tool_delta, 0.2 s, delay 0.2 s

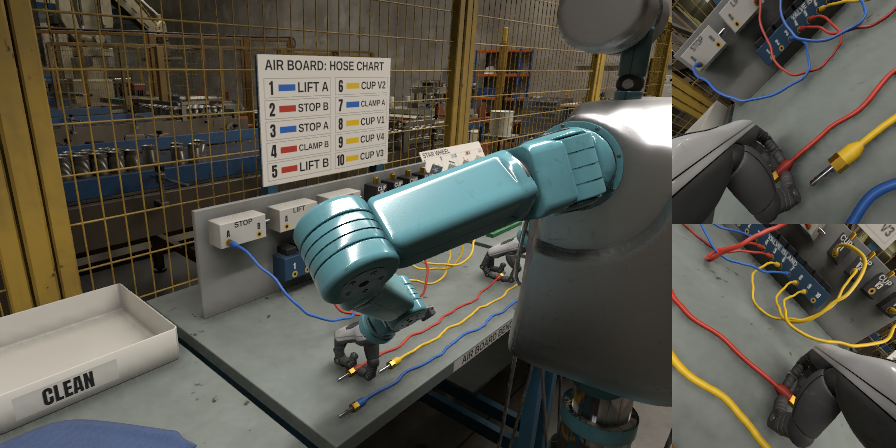R 444 546 1196, -1 100 0, -76 0 65, 4, tips 18 33 106, 18 60 107, 6 43 71. L 35 546 773, 0 100 0, 73 0 -69, 4, tips 18 -33 106, 19 -60 107, 6 -43 70. Base. Camera 541, 0 30 95, 100 0 0

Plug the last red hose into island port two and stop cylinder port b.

R502504456499498494496t502519490i504482490m500500495 L502497457500500507497t502480490i503517490m500500495 B500500500
